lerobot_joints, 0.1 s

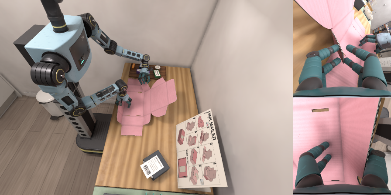R joints -2 -1 -41 95 -3 -94 -139, 319 -13 16, 2 0 -100, -100 0 -2, 58, tips 19 -38 131, 19 36 131, -19 36 131, -19 -37 131. L joints 17 25 -12 59 88 -83 31, 462 189 64, 4 -86 -51, -68 -39 62, 14, tips 19 17 127, 19 -14 127, -19 -11 126, -19 12 126. Torso joints 827. Base. Camera 481 -644 950, 1 61 -79, 100 6 6
{"right_j1.pos": -1.6, "right_j2.pos": -0.9, "right_j3.pos": -40.9, "right_j4.pos": 95.0, "right_j5.pos": -2.7, "right_j6.pos": -93.6, "right_j7.pos": -139.2, "right_grip.pos": 52, "right_thumb_x.pos": 18.6, "right_thumb_y.pos": -38.3, "right_thumb_z.pos": 131.1, "right_index_x.pos": 18.6, "right_index_y.pos": 35.9, "right_index_z.pos": 131.1, "right_middle_x.pos": -18.6, "right_middle_y.pos": 35.9, "right_middle_z.pos": 130.9, "right_ring_x.pos": -18.6, "right_ring_y.pos": -37.1, "right_ring_z.pos": 130.8, "left_j1.pos": 17.0, "left_j2.pos": 24.8, "left_j3.pos": -11.6, "left_j4.pos": 58.7, "left_j5.pos": 88.1, "left_j6.pos": -82.9, "left_j7.pos": 31.3, "left_grip.pos": 13, "left_thumb_x.pos": 18.7, "left_thumb_y.pos": 16.5, "left_thumb_z.pos": 127.3, "left_index_x.pos": 18.6, "left_index_y.pos": -13.8, "left_index_z.pos": 127.3, "left_middle_x.pos": -18.6, "left_middle_y.pos": -10.6, "left_middle_z.pos": 125.9, "left_ring_x.pos": -18.6, "left_ring_y.pos": 11.7, "left_ring_z.pos": 126.3, "t1.pos": 827.3, "forward.pos": 0.0, "left.pos": 0.0, "turn_left.pos": 0.0}

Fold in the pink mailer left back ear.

{"right_j1.pos": -1.2, "right_j2.pos": -1.2, "right_j3.pos": -40.3, "right_j4.pos": 93.4, "right_j5.pos": -1.8, "right_j6.pos": -93.6, "right_j7.pos": -139.7, "right_grip.pos": 55, "right_thumb_x.pos": 18.6, "right_thumb_y.pos": -39.3, "right_thumb_z.pos": 131.1, "right_index_x.pos": 18.6, "right_index_y.pos": 38.9, "right_index_z.pos": 131.1, "right_middle_x.pos": -18.6, "right_middle_y.pos": 38.9, "right_middle_z.pos": 130.9, "right_ring_x.pos": -18.6, "right_ring_y.pos": -39.1, "right_ring_z.pos": 130.8, "left_j1.pos": 10.4, "left_j2.pos": 25.9, "left_j3.pos": -11.6, "left_j4.pos": 71.6, "left_j5.pos": 88.9, "left_j6.pos": -80.9, "left_j7.pos": 38.1, "left_grip.pos": 37, "left_thumb_x.pos": 18.8, "left_thumb_y.pos": 28.2, "left_thumb_z.pos": 131.1, "left_index_x.pos": 18.6, "left_index_y.pos": -31.0, "left_index_z.pos": 131.8, "left_middle_x.pos": -18.6, "left_middle_y.pos": -28.0, "left_middle_z.pos": 131.0, "left_ring_x.pos": -18.6, "left_ring_y.pos": 29.7, "left_ring_z.pos": 131.3, "t1.pos": 826.5, "forward.pos": -0.1, "left.pos": -0.1, "turn_left.pos": 0.0}
